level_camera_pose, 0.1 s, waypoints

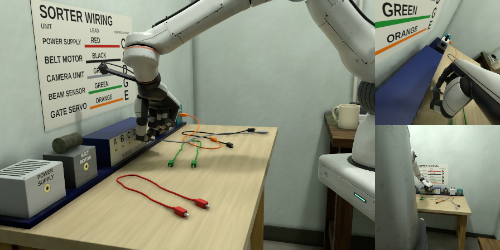R -125 258 1020, -14 99 -1, 30 5 95, 2, tips 25 49 155, 27 81 157, 9 64 89, -15 61 79, -31 59 72. Base. Camera 303, -1 20 98, 100 3 0
R469565505486599499530505595002t500500500i500500500m500500500r500500500l500500500 B500500500

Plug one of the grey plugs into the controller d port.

R468566506487599499530505595000t502514494i502484491m500499500r500501499l501500501 B501500500
